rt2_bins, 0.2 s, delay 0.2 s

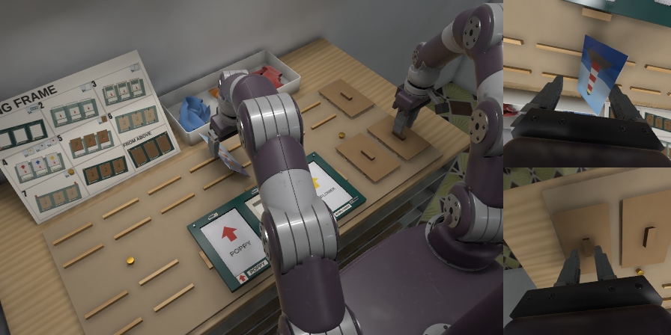R 388 -430 67, -1 1 -100, -2 100 1, 30. L 588 15 96, 20 1 -98, -2 100 1, 86. Base. Camera -20 348 849, 53 -35 -78, -57 -82 -2

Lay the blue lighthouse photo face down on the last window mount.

0 128 128 128 128 128 128 175 128 128 128 128 127 128 131 128 128 128
